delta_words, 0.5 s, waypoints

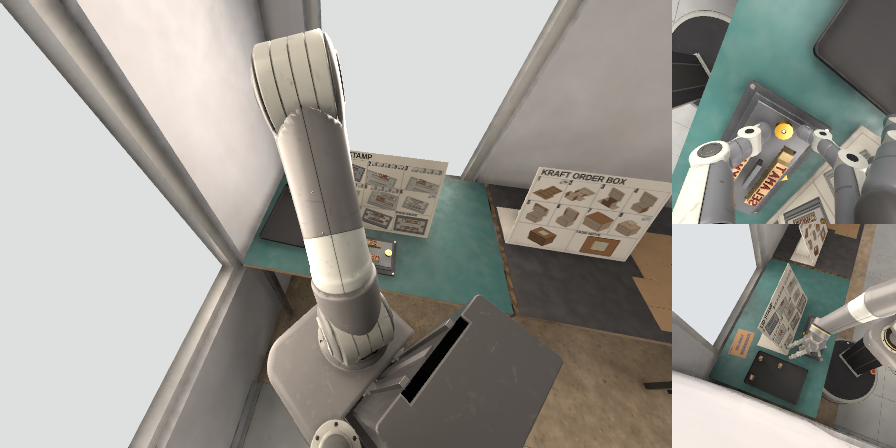R -7 779 482, 0 100 0, -31 0 95, 34, tips 0 -30 176, 30 124 157, 0 28 178, -30 125 157. Base. Head -42 54. Camera 828, 0 81 59, 100 0 0

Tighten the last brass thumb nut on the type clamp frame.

R right 1 down 2 tipaway 0 close 15t500507500i500500501m500492500r500500500 B500500500
